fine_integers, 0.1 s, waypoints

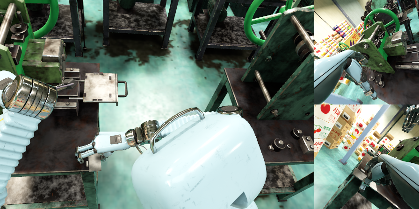R 468 -73 8, 17 20 -96, 62 73 26, 65, tips 16 51 128, 26 133 127, 7 132 127, -9 63 69, -21 61 61. L 610 51 340, 0 0 -100, -100 0 0, 108, tips 16 -23 126, 25 -155 127, 7 -155 127, -11 -156 122, -28 -156 103. Camera 141 185 919, 27 -54 -79, -77 -62 16
46765,-7275,786,10441,28358,3805,6483,1614,5112,12805,2571,13258,12750,690,13232,12728,-931,6343,6902,-2068,6091,6068,60984,5056,33996,22223,-22203,-17,10800,1610,-2289,12635,2490,-15523,12732,651,-15513,12729,-1139,-15584,12245,-2797,-15571,10312

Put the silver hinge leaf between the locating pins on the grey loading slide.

46777,-7243,802,10455,28434,3730,6479,1614,4612,12805,2571,13158,12750,690,13132,12728,-931,6343,7102,-1968,6091,6268,61022,5081,33910,22226,-22197,-8,10800,1610,-2289,12635,2490,-15523,12732,651,-15512,12729,-1139,-15583,12245,-2797,-15571,10312
